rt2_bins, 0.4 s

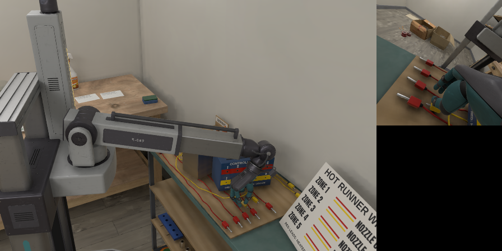R 641 -139 897, 7 -11 -99, -98 -19 -5, 14, tips 15 33 122, 24 62 123, 7 62 123, -9 32 79, -18 32 70. Base. Camera 255 -1260 1884, 13 87 -48, 99 -14 1

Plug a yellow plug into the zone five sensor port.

0 138 143 132 127 131 154 181 128 126 127 128 130 128 128 129 128 128 128 128 128 128 128 128 128 128
